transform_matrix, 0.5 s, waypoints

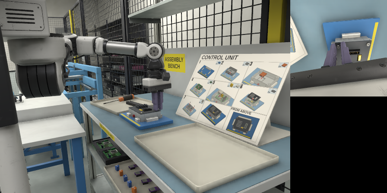R 675 13 916, 0 0 -100, -99 12 0, 13. Base. Camera 48 -628 1145, 65 74 -20, 75 -66 -5
matrix: -0.124 -0.992 0.002 0.675 -0.992 0.124 -0.002 0.013 0.002 -0.002 -1.000 0.916; gripper: 0.013
base: 0.000 0.000 0.000

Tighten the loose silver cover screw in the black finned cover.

matrix: 0.362 -0.932 0.002 0.675 -0.932 -0.362 0.001 0.012 -0.001 -0.002 -1.000 0.916; gripper: 0.000
